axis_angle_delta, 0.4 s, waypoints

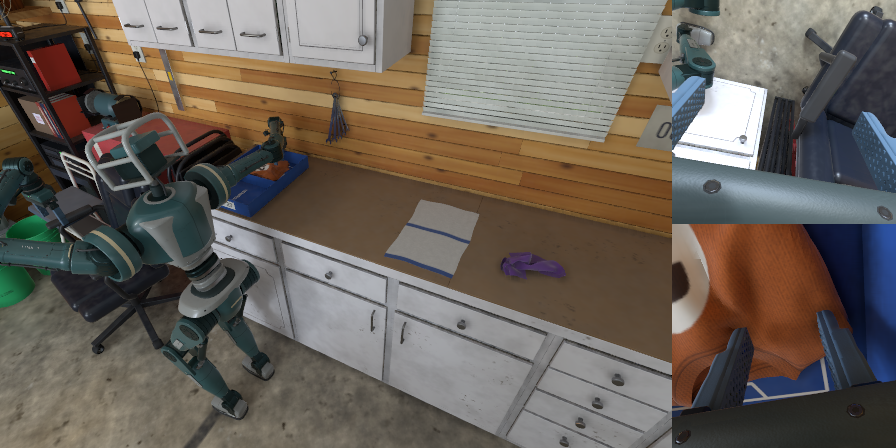R 137 -768 42, 1 5 -100, -1 -100 -5, 49. L 421 178 235, 0 -2 -100, 100 1 0, 110. Base. Camera -988 588 984, 39 -67 -63, -88 -47 -5

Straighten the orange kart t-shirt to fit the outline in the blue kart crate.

right position: 0.1 -1.0 -0.7; rotation: 1.00 0.07 0.03 2.0
left position: 0.0 0.0 0.0
base: 0.0 0.0 0.0
